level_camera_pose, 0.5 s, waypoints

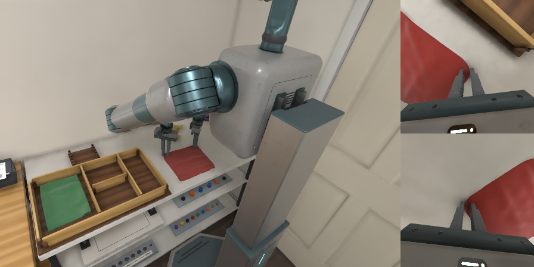R 70 851 1122, 0 100 0, -18 0 -98, 17. L -103 852 1012, 1 100 0, -98 1 18, 18. Base. Camera 855, 7 56 83, 99 -12 0
R518713530500600500482500402017 L474713503501600500402501518018 B500500500

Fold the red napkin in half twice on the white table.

R517714530499600500483500402011 L474714503500600500402500518013
